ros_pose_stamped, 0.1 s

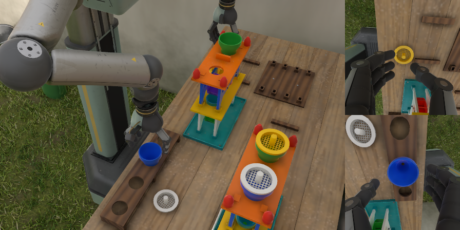R 314 -329 119, 0 -1 -100, -100 0 0, 88, tips 0 -54 145, 23 52 147, 0 52 147, -23 52 147. L 330 257 146, -1 0 -100, 100 0 -1, 29, tips 0 24 145, 23 -22 147, 0 -22 147, -23 -22 146. Base. Camera 679 -890 943, -31 62 -72, 90 44 -1
right_pose: {position: {x: 0.3136, y: -0.3294, z: 0.1194}, orientation: {x: 0.706, y: -0.709, z: 0.003, w: 0.002}}
right_gripper: {position: 0.0885}
right_thumb: {thumb_x: 0.0000, thumb_y: -0.0538, thumb_z: 0.1450}
right_index: {index_x: 0.0230, index_y: 0.0523, index_z: 0.1468}
right_middle: {middle_x: 0.0000, middle_y: 0.0524, middle_z: 0.1467}
right_ring: {ring_x: -0.0230, ring_y: 0.0522, ring_z: 0.1469}
left_pose: {position: {x: 0.3296, y: 0.2568, z: 0.1455}, orientation: {x: -0.707, y: -0.707, z: 0.002, w: 0.005}}
left_gripper: {position: 0.0288}
left_thumb: {thumb_x: 0.0000, thumb_y: 0.0240, thumb_z: 0.1449}
left_index: {index_x: 0.0230, index_y: -0.0223, index_z: 0.1469}
left_middle: {middle_x: 0.0000, middle_y: -0.0225, middle_z: 0.1465}
left_ring: {ring_x: -0.0230, ring_y: -0.0218, ring_z: 0.1465}
base: {forward: 0.0000, left: 0.0000, turn_left: 0.000}

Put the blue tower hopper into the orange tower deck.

right_pose: {position: {x: 0.3117, y: -0.3291, z: 0.1009}, orientation: {x: 0.709, y: -0.705, z: -0.002, w: 0.001}}
right_thumb: {thumb_x: 0.0000, thumb_y: -0.0539, thumb_z: 0.1451}
right_index: {index_x: 0.0230, index_y: 0.0526, index_z: 0.1468}
right_middle: {middle_x: 0.0000, middle_y: 0.0521, middle_z: 0.1467}
right_ring: {ring_x: -0.0230, ring_y: 0.0530, ring_z: 0.1468}
left_pose: {position: {x: 0.3298, y: 0.2567, z: 0.1455}, orientation: {x: -0.707, y: -0.707, z: 0.002, w: 0.005}}
left_gripper: {position: 0.0287}
left_thumb: {thumb_x: 0.0000, thumb_y: 0.0239, thumb_z: 0.1449}
left_index: {index_x: 0.0230, index_y: -0.0224, index_z: 0.1469}
left_middle: {middle_x: 0.0000, middle_y: -0.0224, middle_z: 0.1466}
left_ring: {ring_x: -0.0230, ring_y: -0.0215, ring_z: 0.1465}
